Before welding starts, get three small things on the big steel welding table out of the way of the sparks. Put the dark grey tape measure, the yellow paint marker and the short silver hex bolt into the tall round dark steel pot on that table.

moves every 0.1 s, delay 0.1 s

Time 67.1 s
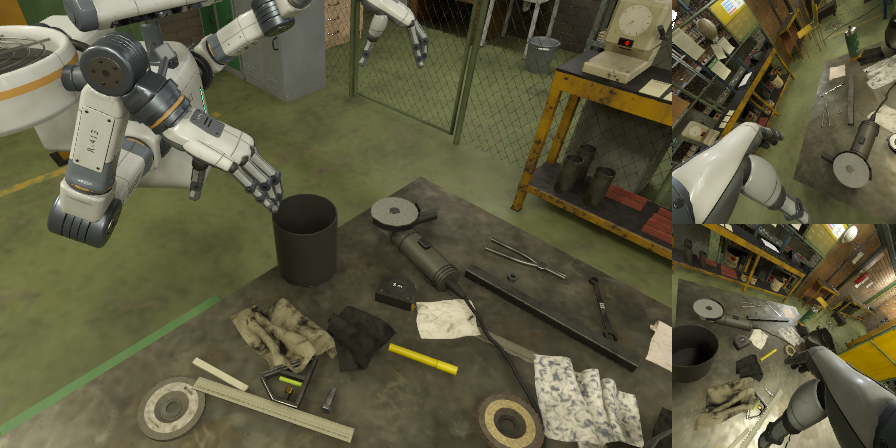C541 R459601378500600501600500496096t515488623i521606624m504606625r487607622l472604602e402609377 L525589477499600500400499504096t515512623i521394624m504394625r487393622l472396602e461578518

hold
Rm500498500
Ri498500500m500481499r500489501l500498501
Ri496500500m500456485r500458494l502476507
Ri495500500m502445462r502437467l506446496
Rm502460456r503450448l507439468
Ri498500500l505462455
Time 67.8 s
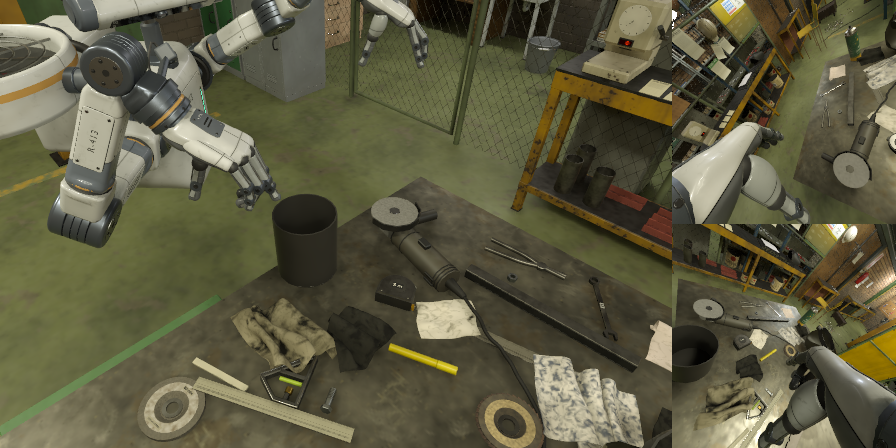C541 R459601378500600501600500496076t515488623i517605624m505552599r488550602l476562605e402609377 L525589477499600500400499504096t515512623i521394624m504394625r487393622l472396602e461578518

Rl501489465
Rm500499494l500500486
Rm500500495r500501495l501500495
Rl501501497
R501502499l500501497
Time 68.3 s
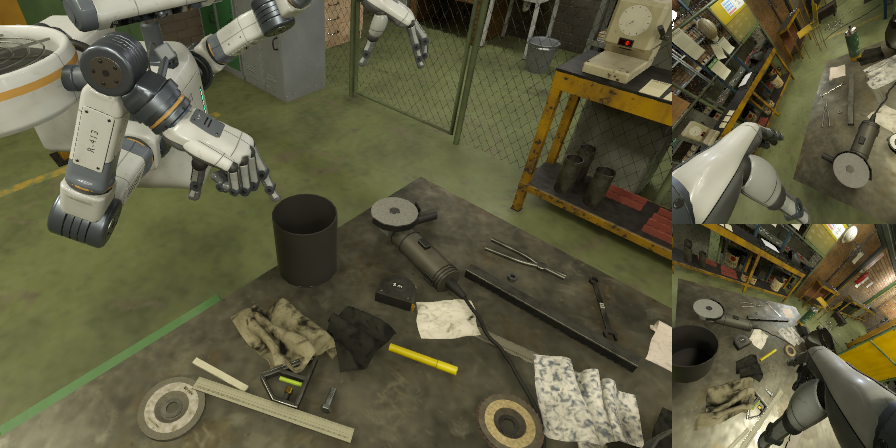C541 R459601378500600501600500496072t515488623i515605624m506544575r490540568l479538562e402609377 L525589477499600500400499504096t515512623i521394624m504394625r487393622l472396602e461578518

R502504498501499500500r500500499l500501499
R504507496501498500500
R505509494501497500500
R506512493502496500500
R508516493502495500500
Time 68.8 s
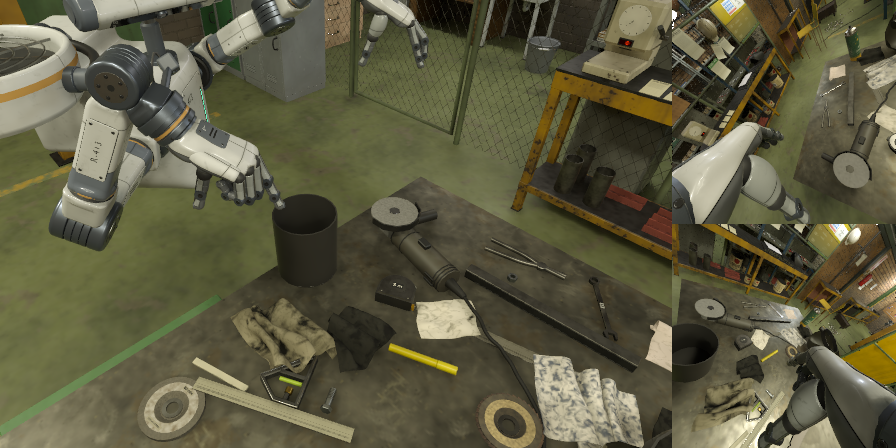C541 R461604376500600502600500500072t515488623i515605624m506544574r490540566l479539560e402611377 L525589477499600500400499504096t515512623i521394624m504394625r487393622l472396602e461578518

R511519492502494499500e502512500 Le500500500
R513521492502493499500e505513500
R515523493502493498500e503515501
R517527494503492498500e504515501
R519530495502491498500e506518502
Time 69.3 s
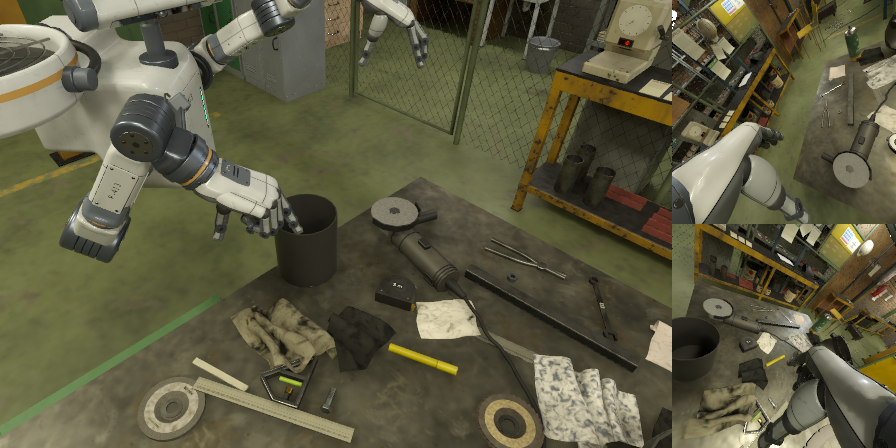C541 R468615373501600507599498512072t515488623i515606624m506544574r490540566l479539560e403617377 L525589477499600500400499504096t515512623i521394624m504394625r487393622l472396602e461578518

R522533498502490498500e509517502
R524534501502489497500e511518503
R526535504501488497500e513518504
R529535507500487496500e514517505
R531536511500487496500e516515505
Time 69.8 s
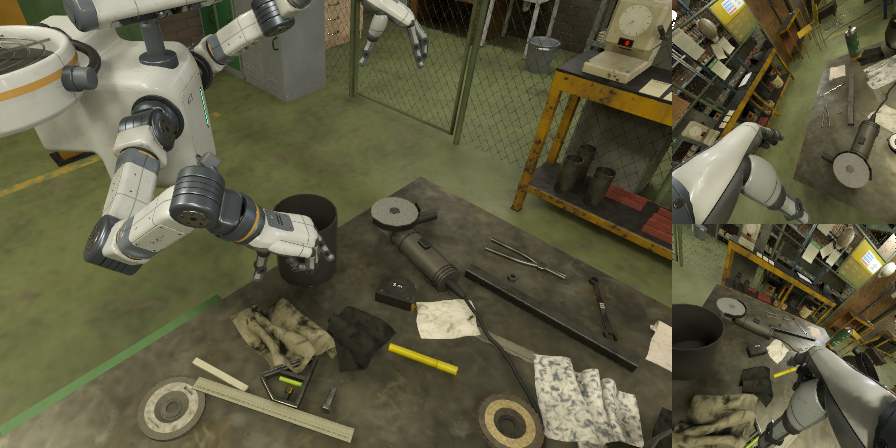C541 R481634373503599510594493533072t515488623i515606624m506544574r490540566l479539560e408626379 L525589477499600500400499504096t515512623i521394624m504394625r487393622l472396602e461578518

R532535514499487496500e518514506
R533534518498486495500e519513507
R534533521497486495500e520511508
R532530523496486495500e520509508
R532528525495486494500e521508509
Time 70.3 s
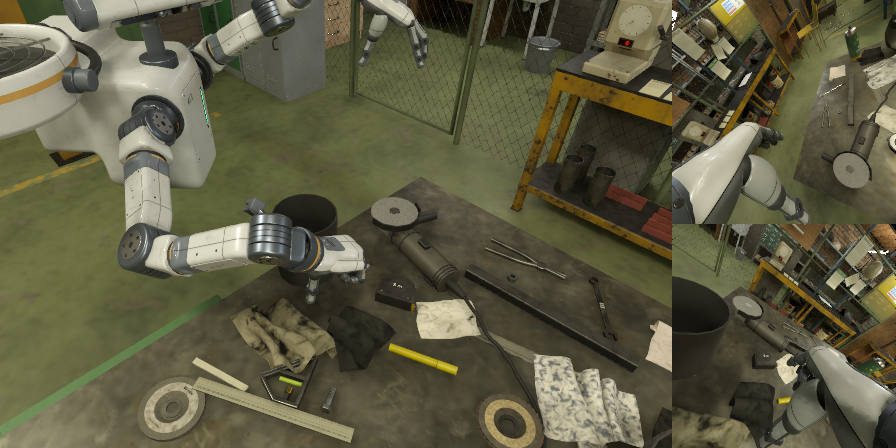C541 R499653383509599509581488557072t515488623i515606624m506544574r490540566l479539560e419633382 L525589477499600500400499504096t515512623i521394624m504394625r487393622l472396602e461578518

R531525526494486494500e520505509
R529522526493486494500e521503509
R527519525493487494500e520502509
R525517524492487494500e518499508
R523515522492488494500e517498508
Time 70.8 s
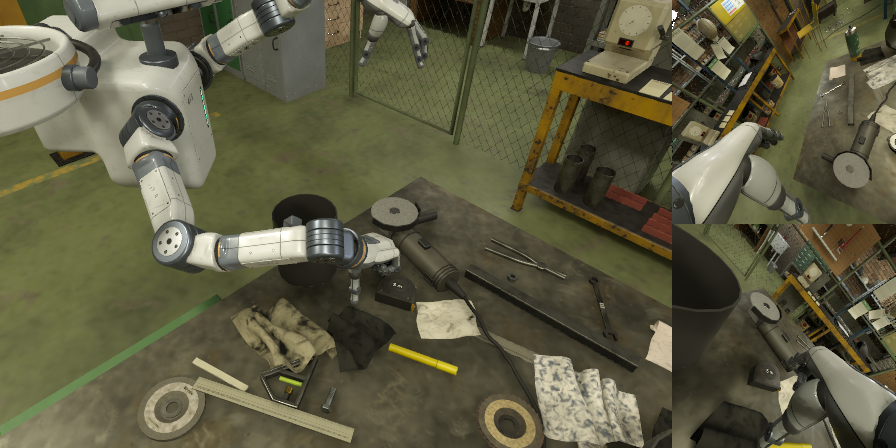C541 R515665397518598500562489578072t515488623i515606624m506544574r490540566l479539560e430636387 L525590477499600500400499504096t515512623i521394624m504394625r487393622l472396602e461578518

R520511520493489495500e515498508
R518509518493490495500e514497507
R516507515493491496500e511496507
R513506513493492496500e510496506
R510504510494494497500e506496504
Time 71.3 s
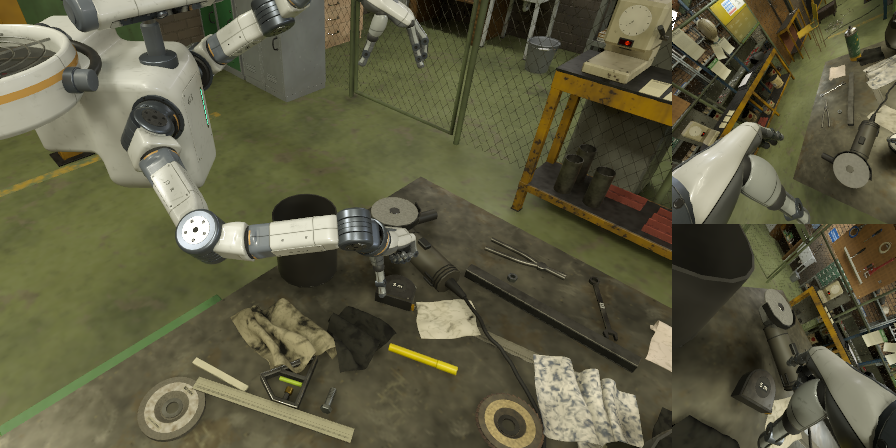C541 R526670406527596491545496589072t515488623i515606624m506544574r490540566l479539560e439634392 L525589477499600500400499504096t515512623i521394624m504394625r487393622l472396602e461578518

R508503508496496497500
R505502505498497498500
R502501502498498499500
R501500501
R501500500500500500500
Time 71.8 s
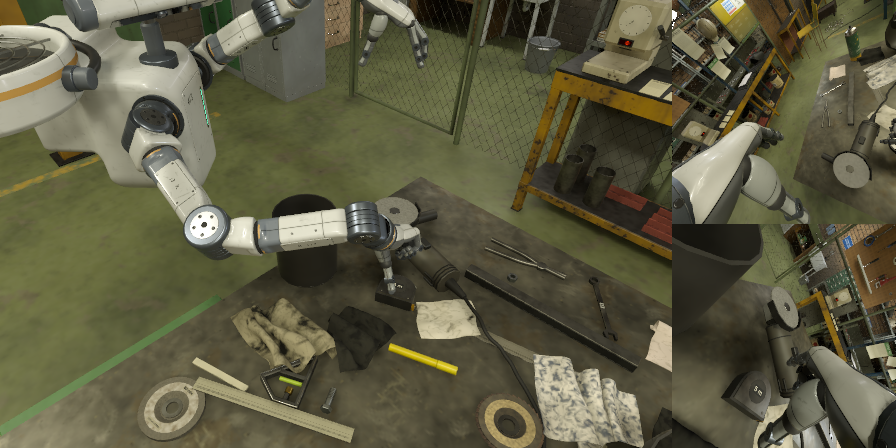C541 R529672409532594486539500592072t515488623i515606624m506544574r490540566l479539560e442633394 L525589477499600500400499504096t515512623i521394624m504394625r487393622l472396602e461578518

R500500500
hold
R500501500t500505501i500496501
R499507501
R498515502t500506501i500495501
R498522502t500505501i500494501l500500499
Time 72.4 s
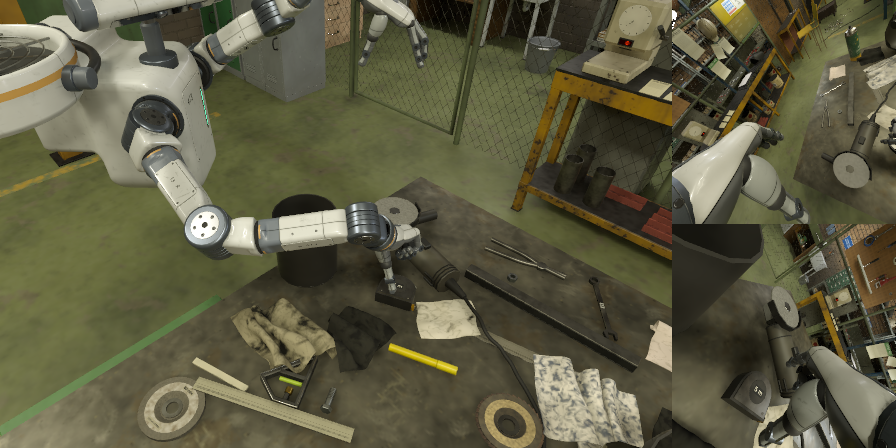C541 R529673410531594487539500592066t515492624i515602625m506544574r490540566l479539560e442633394 L525589477499600500400499504096t515512623i521394624m504394625r487393622l472396602e461578518

R498525502t500509502i500490502m501500498r500500498l500500498
R499525501t500501500i500499500m501500500r500499500l500500499
R499523500m500500501l500500501
R499518500r500500501l500500501
R500513500
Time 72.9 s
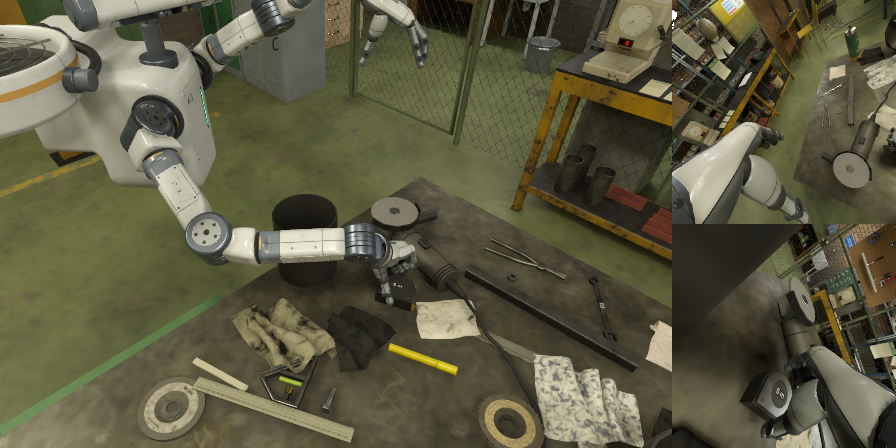C541 R528686410531594487539500592058t515497625i515596626m507544574r490540566l479539559e441639395 L525589477499600500400499504096t515512623i521394624m504394625r487393622l472396602e461578518

R500507500
hold
R500500500
Rt500505500i500494500
hold
Rt500505500i500495500
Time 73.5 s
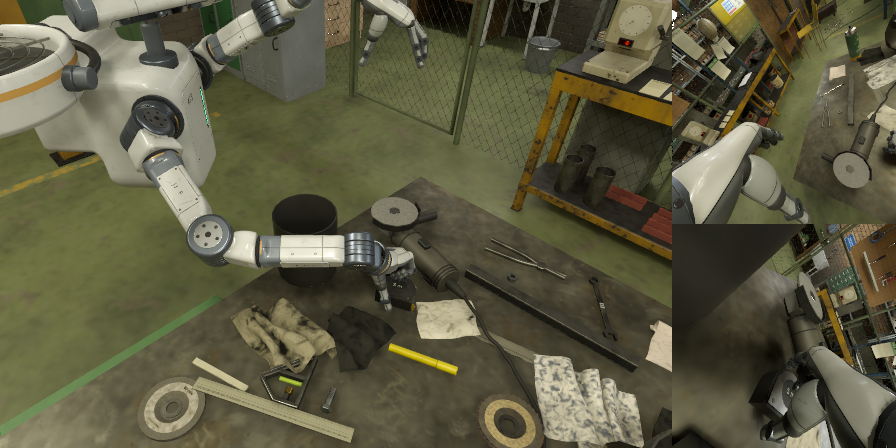C541 R528689410531594487539500592058t515497625i515596625m506544575r490540566l479539560e441640396 L525589477499600500400499504096t515512623i521394624m504394625r487393622l472396602e461578518

Rt500504499i500495496
Rt499505497i499495494
Rt499505494i499495492
Rt500505493i500496492
Ri500501501
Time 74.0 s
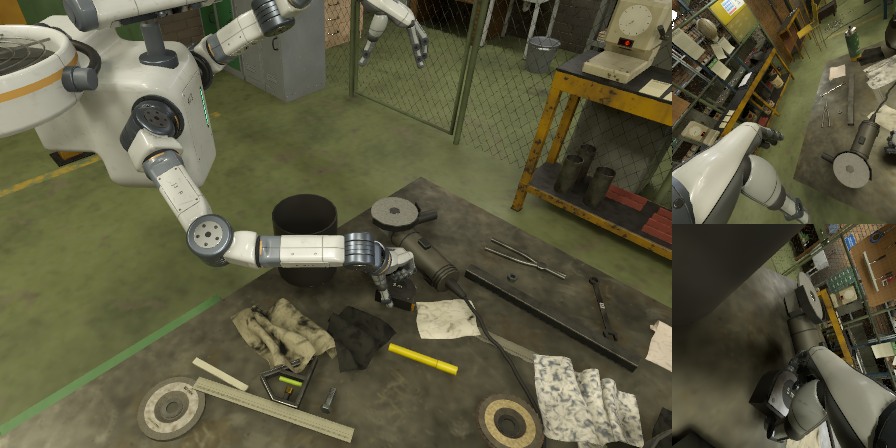C541 R528689410531594487539500592044t515506622i515587619m506544575r490540566l479539560e441640396 L525589477499600500400499504096t515512623i521394624m504394625r487393622l472396602e461578518

Rt501507504i501493502m500500499r500500499l500500499
Rt500512506i501485501m500500497r500500497l501500497
Rt500519504i502478497
Rt501521500m500500497r500500497l501501497
Rt501522496i502481495m500500497r500500497l501500498
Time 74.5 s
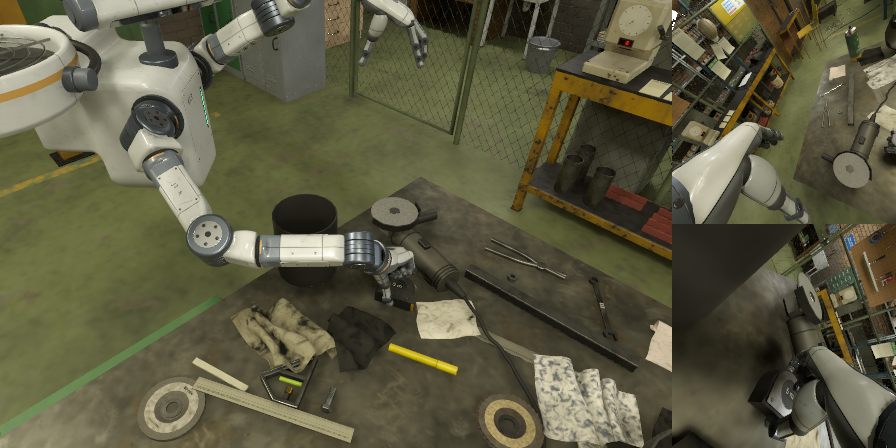C541 R528689410532594487539500592042t515507623i515584619m506544572r490540564l479539557e441640396 L525589477499600500400499504096t515512623i521394624m504394625r487393622l472396602e461578518

Rm500500497r500500497l500500498
Rm500500497r500500497l500500498
Rm500500497r500500497l500500498
hold
R500495500m500500497r500501498l500501498
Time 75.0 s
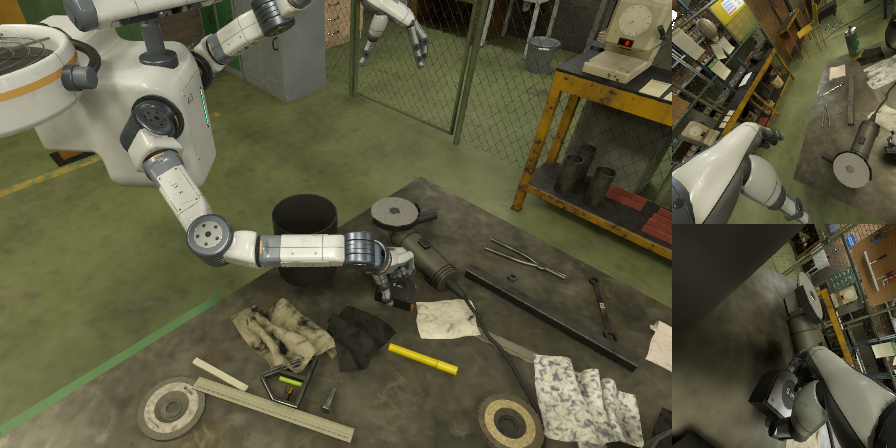C541 R528689410531594486539500592041t515508622i515584618m506544567r491540560l479540554e441640396 L525589477499600500400499504096t515512623i521394624m504394625r487393622l472396602e461578518

R500487500500499501500
R499473501500499502500m500500497r499501498
R496461502499499503500e503481493
R492454504498499504500i502482496m500501498r499501499l500501499
R488452506498499505500
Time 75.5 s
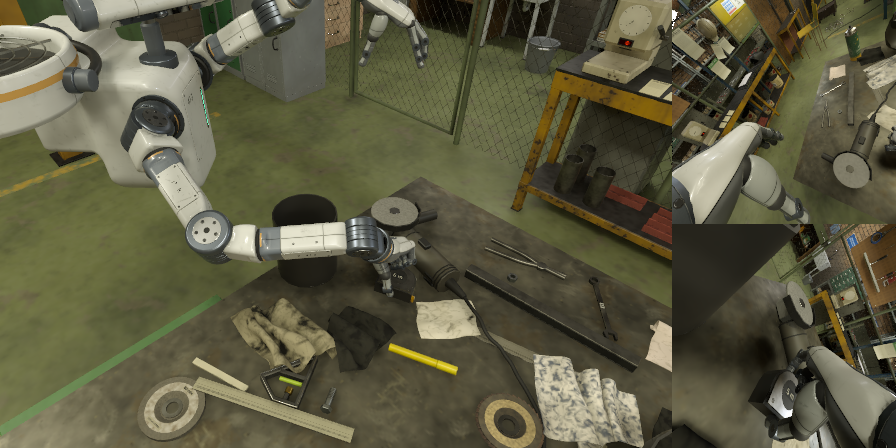C541 R527679411529595486538502593042t516507621i515584618m506544563r490541557l479541552e441635394 L525589477499600500400499504096t515512623i521394624m504394625r487393622l472396602e461578518

R483454508498499505500
R478457510498499505500r500502499
R472461513498499505500
R468466515498498504500
R465470516498498504500
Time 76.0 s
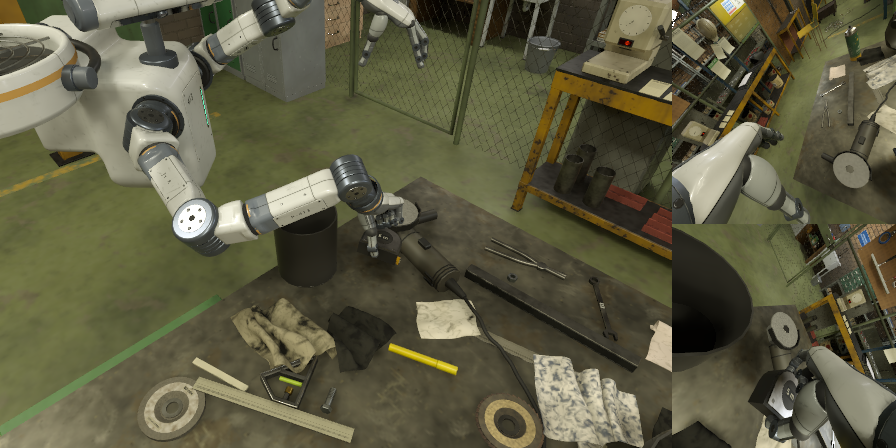C541 R516655415521596482535509593042t515507621i515583618m506545562r490543556l478542551e439626390 L525590477499600500400499504096t515512623i521394624m504394625r487393622l472396602e461578518

R462476517498499505500
R459481518498499506500
R458486519498499505500e485490491
R458490520499499505500
R458494519499499505500
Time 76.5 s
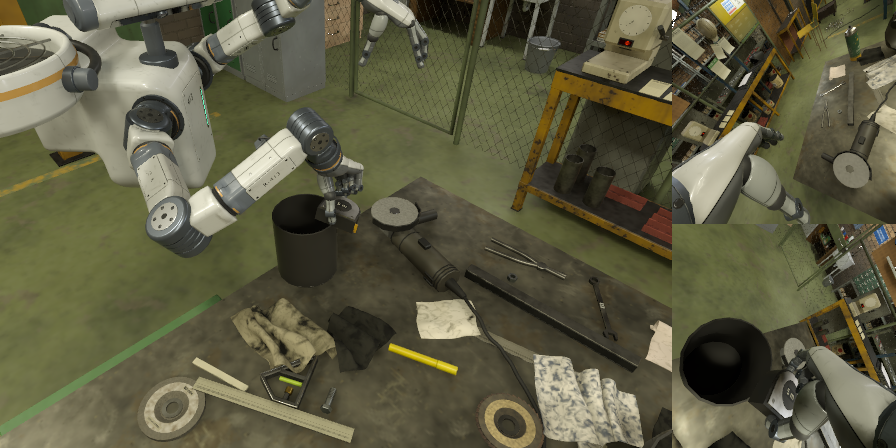C541 R495643424513597478532517593042t515507621i515584618m506545562r490543556l478542551e431621384 L525590477499600500400499504096t515512623i521394624m504394625r487393622l472396602e461578518

R465497515499499504500
R475499512499499503500
R485500508500499503500
hold
hold
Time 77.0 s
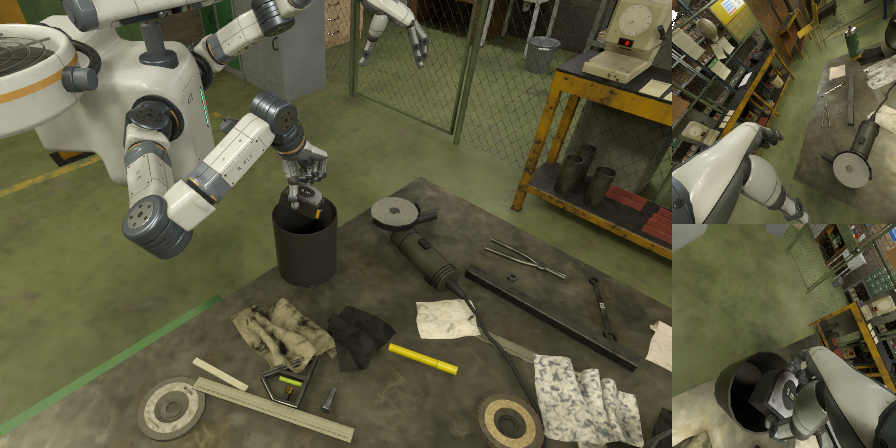C541 R478641432508597476529521593042t515507621i515584618m506545562r490543556l478542551e425619381 L525589477499600500400499504096t515512623i521394624m504394625r487393622l472396602e461578518

hold
R497509501
R494519502
R495528501
R498534501
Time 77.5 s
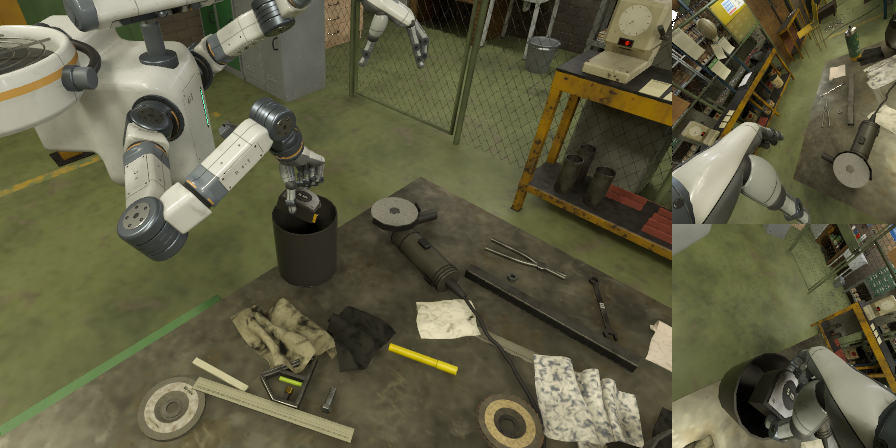C541 R476646432507597477529520594042t515507621i515584618m506545562r490543556l478542551e423619381 L525590477499600500400499504096t515512623i521394624m504394625r487393622l472396602e461578518

R500537501
R500538500
R500537500
R500536500
R500535500
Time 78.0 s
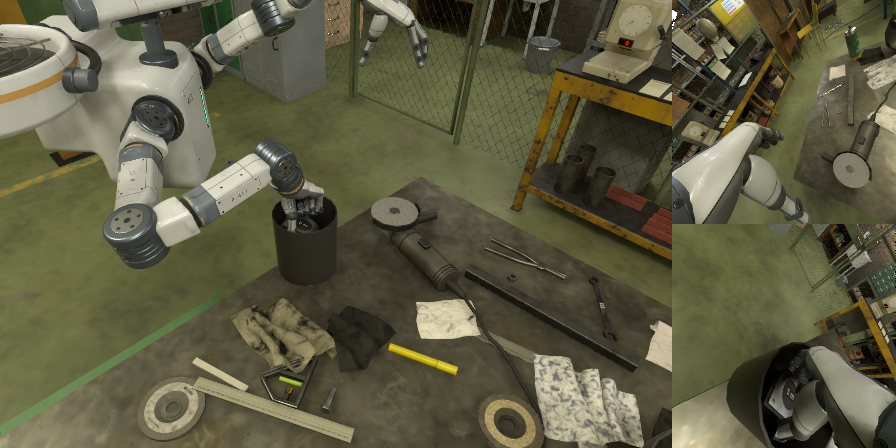C541 R476666432507597477529520594042t515507621i515584618m506545562r490543556l478542551e417622379 L525589477499600500400499504096t515512623i521394624m504394625r487393622l472396602e461578518

R500532500
R500525501
R500518501t500516498i501486498
R500509500t500505500i500495500
Rt500499502i500501502
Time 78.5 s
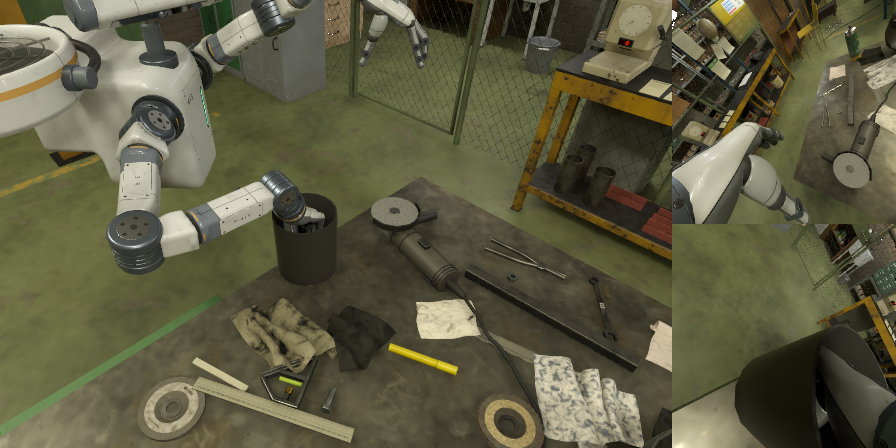C541 R476682433507597477529520594042t515507621i515584618m506545562r490543556l478542551e416626380 L525590477499600500400499504096t515512623i521394624m504394625r487393622l472396602e461578518

Rt500498504i501500505
Rt499497503i500503507
Rt499499501i500502505m500500501r500499501l500500501
Rt501499500i500503502m500499502r500499502
Rt503499500i500502501m500499506r500499504l500499504
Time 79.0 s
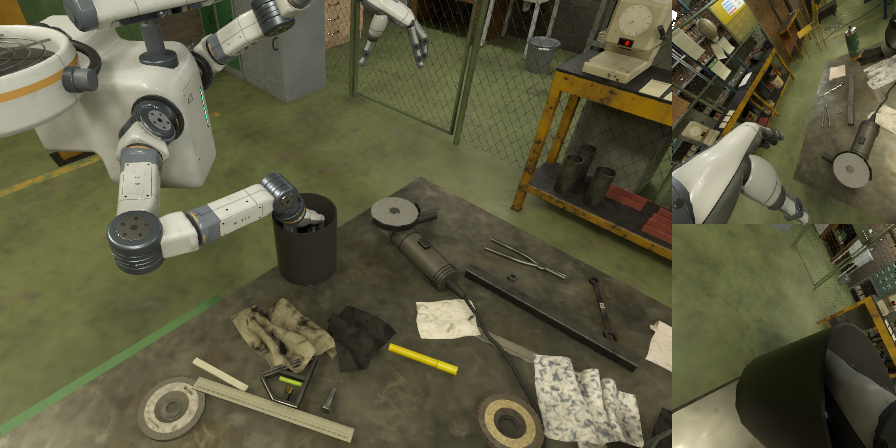C541 R476683432507597477529520594048t514504625i515588625m506545563r490543556l478542551e416626380 L525589477499600500400499504096t515512623i521394624m504394625r487393622l472396602e461578518

Rt501498500i500503500m500500506r500499503
Rt499499500m500500506r500499506l501498505
Rm500500506l500500503
Rr500499505l500500502
Rm500500503r500500502l500500502
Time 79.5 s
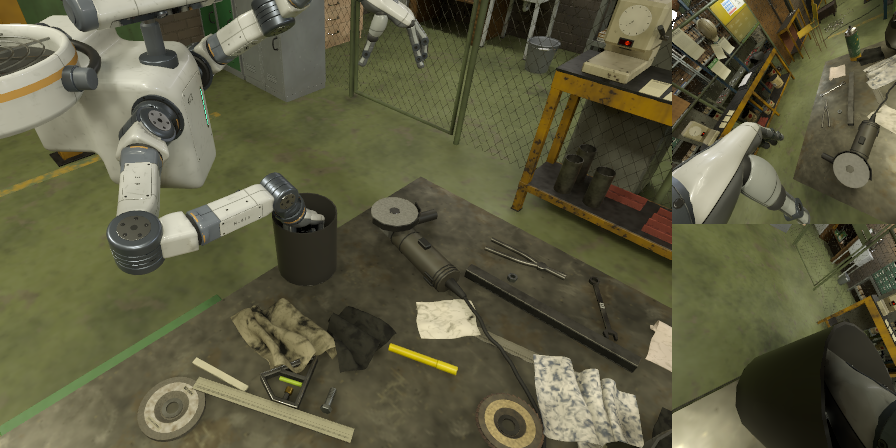C541 R476683432507597477529520594050t515503625i515591625m506544571r490541563l478540557e416626380 L525590477499600500400499504096t515512623i521394624m504394625r487393622l472396602e461578518

Rr500500502
Rr500500501
R500499500
R500490500
R500480500l501499501
R500469500
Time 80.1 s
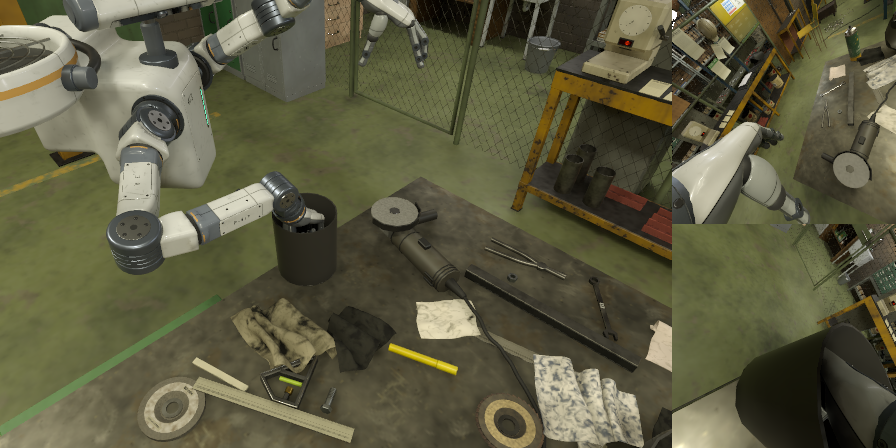C541 R476681432507597477529520594050t515503625i515591625m506544574r490540566l478540559e416625380 L525590477499600500400499504096t515512623i521394624m504394625r487393622l472396602e461578518

R500461500
R500456500
R500453500
R500450500e511491501
R501452498500501500500t501501499i500496496
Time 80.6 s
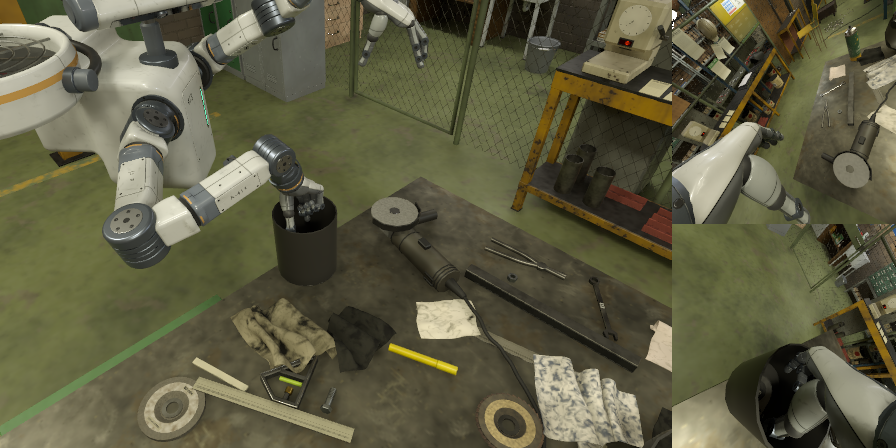C541 R476659432507597477529520594050t515503625i515591625m506544574r490540566l479539560e418621380 L525589477499600500400499504096t515512623i521394624m504394625r487393622l472396602e461578518

R509461489499502497500t501506494i501487482
R518474478499502494500t501510486i501488483
R526489468499503492500t500511483i501491488
R530503463499504491500t500510487i501491497
R531512462499504491500t501511494i501495500
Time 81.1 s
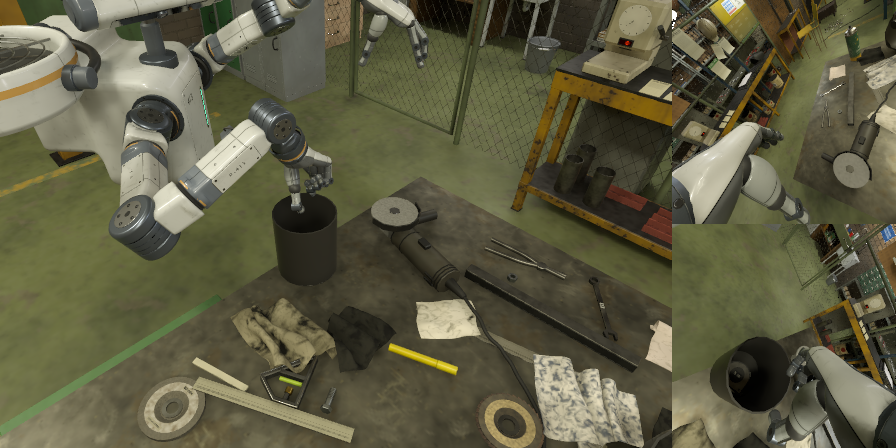C541 R483642424514596476534518592032t516514612i516577608m506544574r490540566l479539560e421618380 L525589477499600500400499504096t515512623i521394624m504394625r487393622l472396602e461578518

R531515463499503491500i501495500
R532517462499503491500t500503500i500497500
R531519463499504491500
R530520465499504490500t500499500
R529521465498503490500t500499500i500499500
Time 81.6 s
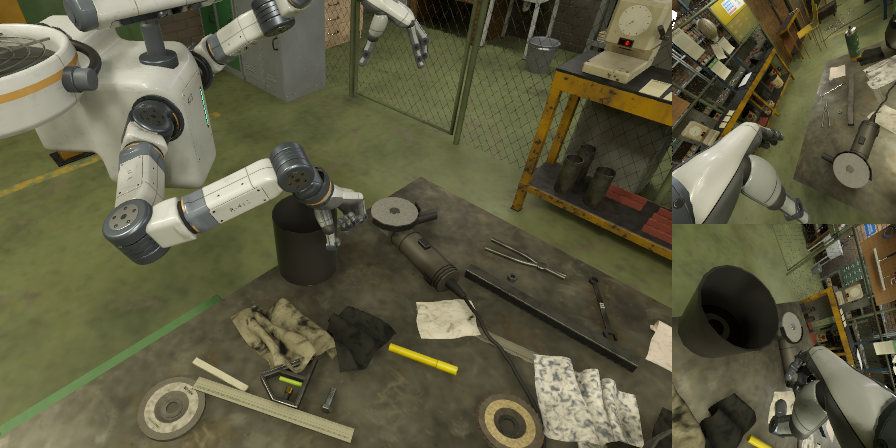C541 R501650403528592474543513589018t516523606i517569608m506544574r490540566l479539560e418620380 L525589477499600500400499504096t515512623i521394624m504394625r487393622l472396602e461578518

R529522466499503491500t501502499i501496499m500500499r500500499l500500499
R529524466499504491500t500501500i500499500m501500500r499500500l500501500
R529526466499504490500t500504499i500497499m500500499r500500499l500500499
R528527467499503490500t500502500i499502500m500500501r500500501l500500501
R526528471499503491500
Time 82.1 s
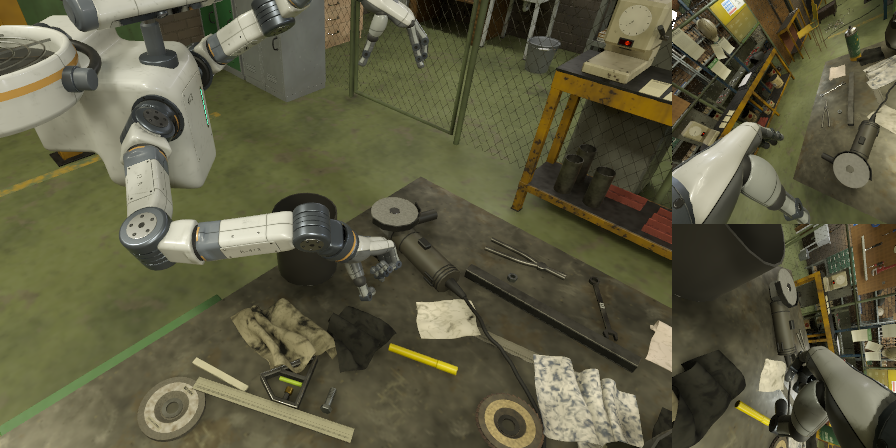C541 R518662384541586470551506586015t517525606i517566607m507544574r490540566l479539559e423626382 L525589477499600500400499504096t515512623i521394624m504394625r487393622l472396602e461578518

R523529475499504492500i500502501
R516526483499503493500
R509521490499502495500
R504511496499501497500
hold
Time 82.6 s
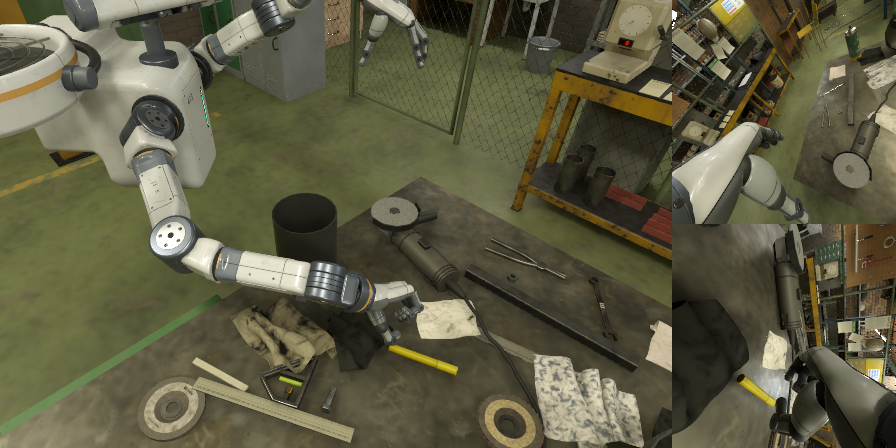C541 R528676372550580466555500583015t517526606i517568608m506544574r490540567l478539560e430634387 L525589477499600500400499504096t515512623i521394624m504394625r487393622l472396602e461578518

hold
hold
R500507500
R500516501
R500524502
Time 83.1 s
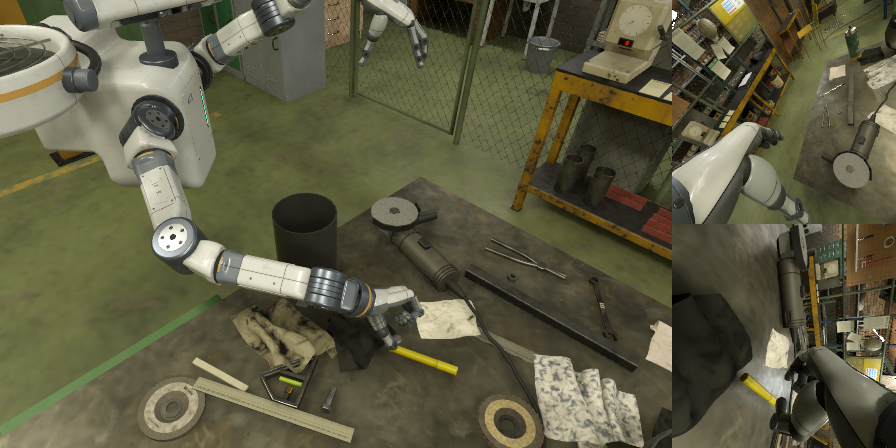C541 R528679372551579466556500583015t517526606i517568608m506544574r490540567l478539560e430634387 L525589477499600500400499504096t515512623i521394624m504394625r487393622l472396602e461578518

R501527501e504507505
R500527501e505508505
R500523501
R500519501
R500514500
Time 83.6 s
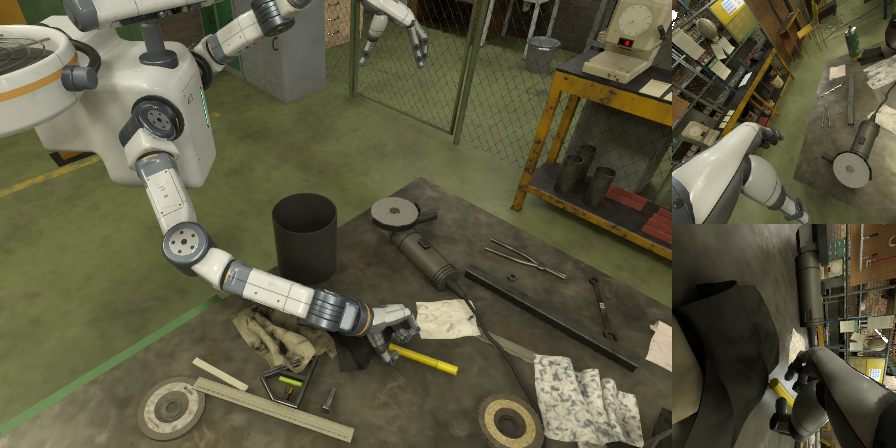C541 R528693372551579466556500583015t517526606i517568608m506544574r490540567l478539560e432639390 L525590477499600500400499504096t515512623i521394624m504394625r487393622l472396602e461578518

hold
R499505500
Rt501504501i500496501
hold
Ri501496501
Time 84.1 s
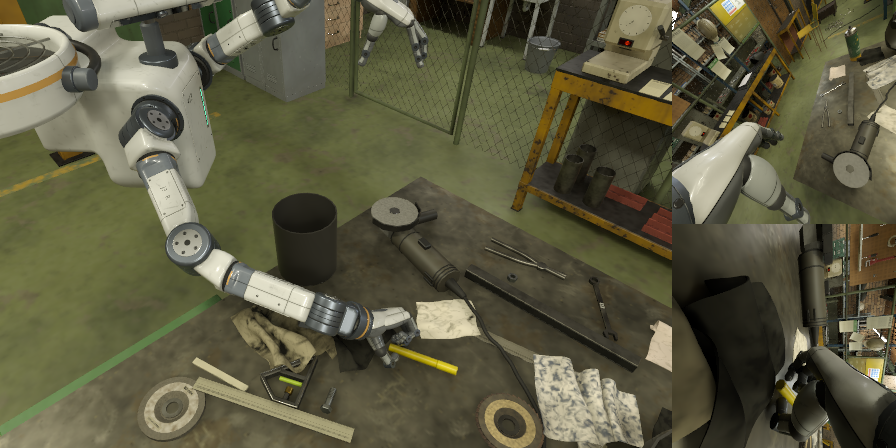C541 R529694372552579466556499583012t517528606i517567607m506544574r490540567l478539560e433641391 L525589477499600500400499504096t515512623i521394624m504394625r487393622l472396602e461578518

Rt501503500i501495500
Ri501495500
Ri500495500
Rt500502500i500495500
Rt500503500
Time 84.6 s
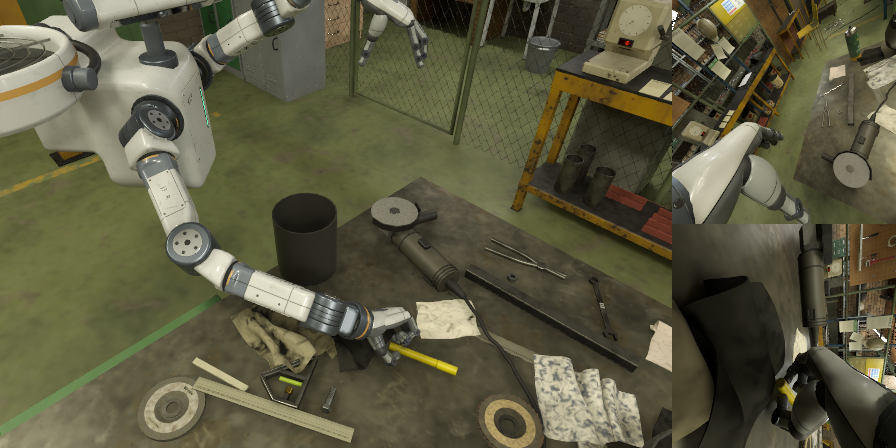C541 R529694372552579466556499583006t517532606i518561607m506544574r490540567l478539560e433641391 L525589477499600500400499504096t515512623i521394624m504394625r487393622l472396602e461578518

Rt501502500i500500501
Rt501501499i500498499m500500499r500500499l501500499
Rt501503498i501495498m500500497r500500497l501500497
Rt501505497i501493497
Rm500500497r500500497l501500497
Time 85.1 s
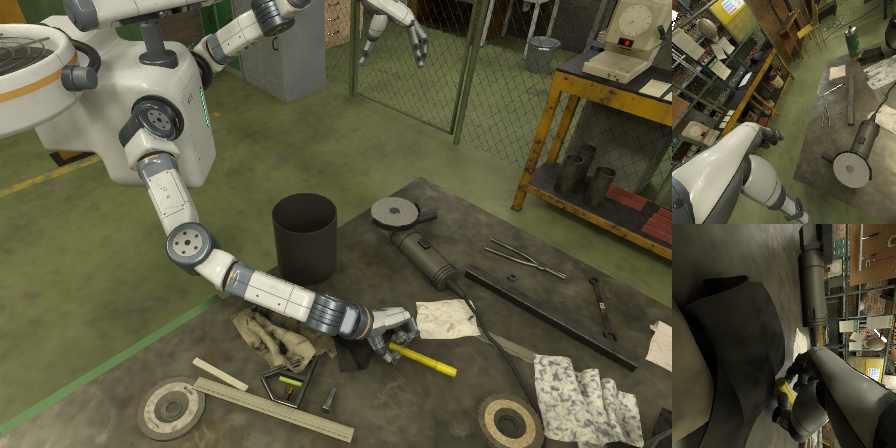C541 R529694372552579466556499583004t517533605i518560607m506544572r490540565l479539558e433641391 L525589477499600500400499504096t515512623i521394624m504394625r487393622l472396602e461578518

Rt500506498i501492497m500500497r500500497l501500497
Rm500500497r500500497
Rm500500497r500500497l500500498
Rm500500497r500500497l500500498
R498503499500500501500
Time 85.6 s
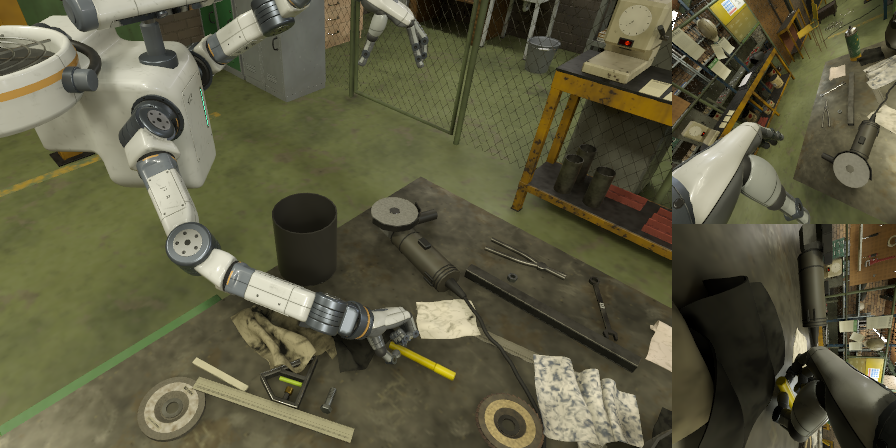C541 R529694372552579466556499583003t517534605i518560607m506544568r490540560l479539554e433641391 L525589477499600500400499504096t515512623i521394624m504394625r487393622l472396602e461578518

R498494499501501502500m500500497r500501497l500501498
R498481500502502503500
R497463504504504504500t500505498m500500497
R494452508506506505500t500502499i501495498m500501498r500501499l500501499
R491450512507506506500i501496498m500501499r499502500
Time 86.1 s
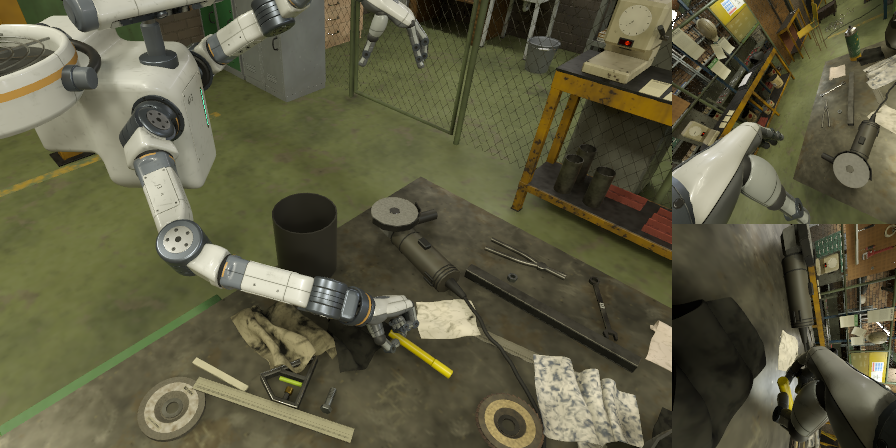C541 R527683374546583467560499580003t517534606i518559608m506544564r490541557l479540552e431637388 L525589477499600500400499504096t515512623i521394624m504394625r487393622l472396602e461578518

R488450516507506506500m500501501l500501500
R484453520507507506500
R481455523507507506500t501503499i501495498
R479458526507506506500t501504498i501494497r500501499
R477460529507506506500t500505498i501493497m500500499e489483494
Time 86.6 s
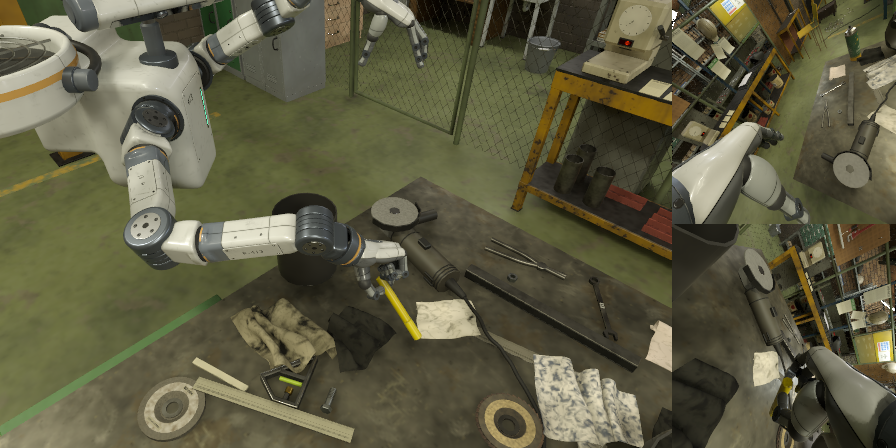C541 R518657384533591473569496572004t518533606i519559608m506545564r490542557l478541552e423625382 L525589477499600500400499504096t515512623i521394624m504394625r487393622l472396602e461578518

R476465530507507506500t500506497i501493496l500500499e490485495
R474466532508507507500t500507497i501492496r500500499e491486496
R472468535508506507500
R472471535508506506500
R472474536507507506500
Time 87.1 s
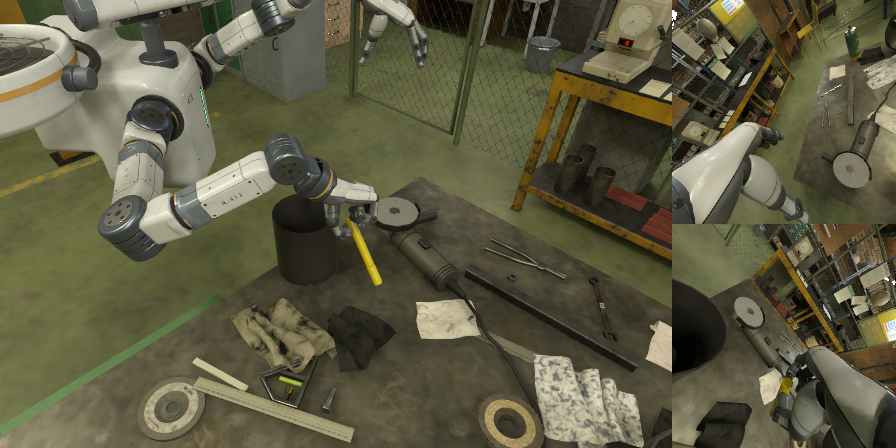C541 R504638402519596482578496563004t517533606i518559608m506545563r490543556l478541551e418617379 L525589477499600500400499504096t515512623i521394624m504394625r487393622l472396602e461578518

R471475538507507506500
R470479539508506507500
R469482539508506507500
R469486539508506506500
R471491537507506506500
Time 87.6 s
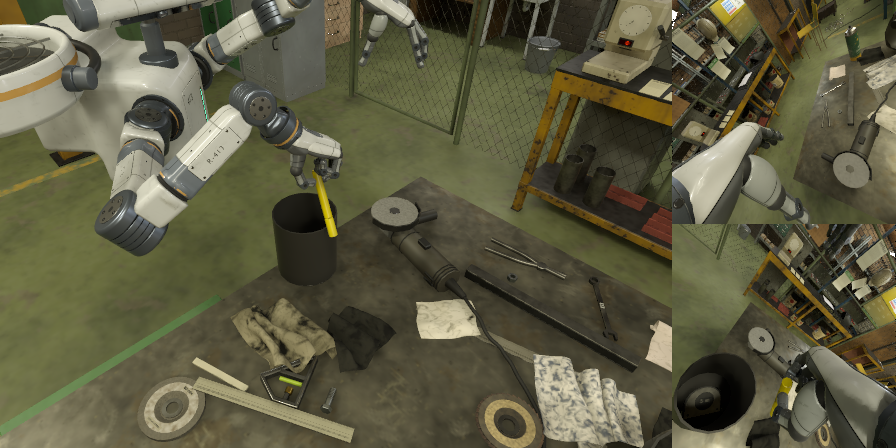C541 R486627423507600493585498552004t517533606i518559608m506545563r490543556l478541551e417614379 L525590477499600500400499504096t515512623i521394624m504394625r487393622l472396602e461578518

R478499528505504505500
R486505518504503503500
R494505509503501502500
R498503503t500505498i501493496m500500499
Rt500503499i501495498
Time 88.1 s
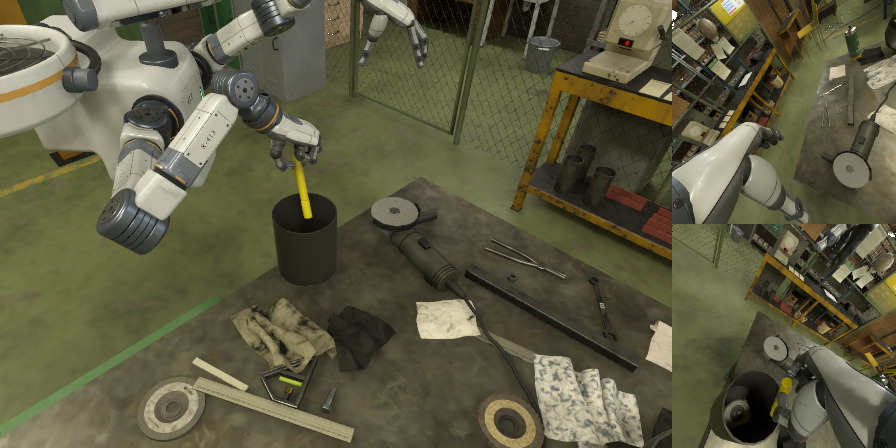C541 R477627434500600500588500547004t517533606i518559608m506545563r490543556l478541551e418614379 L525589477499600500400499504096t515512623i521394624m504394625r487393622l472396602e461578518

R500500500t500502499i501496498m500500501l501500501
Rr500500501
R500501500497500499500
R500503500494500497500m500499501l500500501
R500504500493500496500
